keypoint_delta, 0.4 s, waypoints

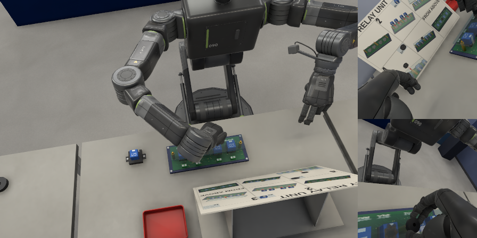R 28 848 433, 1 100 0, 49 0 87, 19, tips 18 28 124, 24 64 125, 6 62 125, -10 43 56, -22 42 51. L 349 800 523, -1 100 0, 29 0 96, 67, tips 15 -6 124, 24 -88 125, 6 -88 125, -10 -40 66, -21 -39 60. Base. Camera 923, -7 84 53, 100 8 0

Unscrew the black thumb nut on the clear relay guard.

R501500501504500512489500487t499514496i499493498m500496499r500500500l501500500 L499500500499499496502499505t500500500i500500500m500500500r500500500l500500500 B500500500
